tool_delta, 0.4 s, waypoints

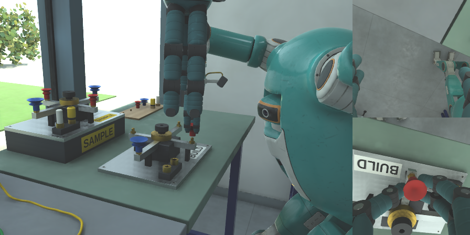R 50 223 745, 1 100 -9, -11 -9 -99, 12, tips 0 -13 144, 12 17 147, -12 14 146. L 11 62 361, 0 100 0, 4 0 100, 126, tips 0 75 145, 12 -74 147, -12 -74 147. Base. Camera 1150, 1 26 96, 100 -3 0

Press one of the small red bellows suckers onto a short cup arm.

R499498513500499501489t500529483i500471485m500477489 L500500500 B500500500
